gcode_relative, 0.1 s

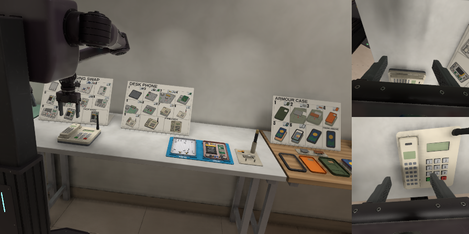R 368 84 908, 0 0 -100, 9 -100 -1, 78. L 347 308 921, 3 -31 -95, 99 11 0, 90. Base. Camera -756 -647 1400, 93 13 -34, 18 -98 9

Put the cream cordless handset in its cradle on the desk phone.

T1 G91 G1 X0.3 Y-0.1 Z15.6 A0.1 B-0.1 C0.0 S110.0
